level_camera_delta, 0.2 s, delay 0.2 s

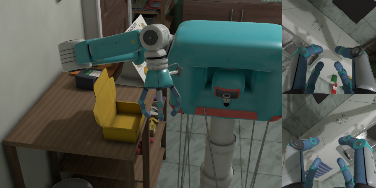R 45 562 852, 6 94 -33, -3 -33 -94, 55, tips 0 -34 123, 34 0 123, 0 34 123, -34 0 123. L 436 562 773, -18 94 -29, 32 34 88, 38, tips 0 26 123, 26 0 123, 0 -25 123, -26 0 123. Base. Camera 953, -1 51 86, 100 2 0

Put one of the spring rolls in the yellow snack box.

R501497506499500500500t500501499i499500500m500500500r500500500 L501497506499500500501t500499500i500500500m500500500r500500500 B433500498
